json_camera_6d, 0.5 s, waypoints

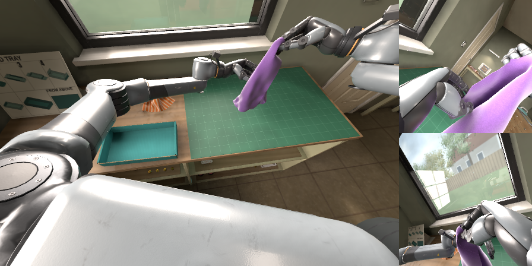R 238 -260 390, -91 22 35, -9 -94 34, 0, tips 13 43 123, 24 48 124, 6 46 124, -13 48 121. L 227 -223 536, 78 61 -11, -61 71 -35, 18, tips 17 -29 124, 25 -64 125, 6 -65 124, -14 -65 121. Base. Head 10 60. Camera 1420, 0 -50 -87
{"right": {"position": [0.238, -0.260, 0.390], "rotation": [-0.405, -0.277, -0.871, -0.092, -0.936, 0.341], "gripper": 0.000, "thumb": [0.013, 0.043, 0.123], "index": [0.024, 0.048, 0.124], "middle": [0.006, 0.046, 0.124], "ring": [-0.013, 0.048, 0.121]}, "left": {"position": [0.227, -0.223, 0.536], "rotation": [0.136, -0.340, -0.931, -0.608, 0.713, -0.349], "gripper": 0.018, "thumb": [0.017, -0.029, 0.124], "index": [0.025, -0.064, 0.125], "middle": [0.006, -0.065, 0.124], "ring": [-0.014, -0.065, 0.121]}, "base": [0.000, 0.000, 0.000], "head": [0.175, 1.048]}

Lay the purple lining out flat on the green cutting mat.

{"right": {"position": [0.238, -0.261, 0.390], "rotation": [-0.404, -0.278, -0.871, -0.093, -0.935, 0.342], "gripper": 0.000, "thumb": [0.021, 0.069, 0.110], "index": [0.022, 0.032, 0.117], "middle": [0.006, 0.039, 0.120], "ring": [-0.012, 0.048, 0.121]}, "left": {"position": [0.227, -0.223, 0.536], "rotation": [0.137, -0.338, -0.931, -0.607, 0.714, -0.349], "gripper": 0.003, "thumb": [0.016, -0.037, 0.124], "index": [0.023, -0.052, 0.124], "middle": [0.006, -0.058, 0.124], "ring": [-0.014, -0.056, 0.121]}, "base": [0.000, 0.000, 0.000], "head": [0.172, 1.046]}
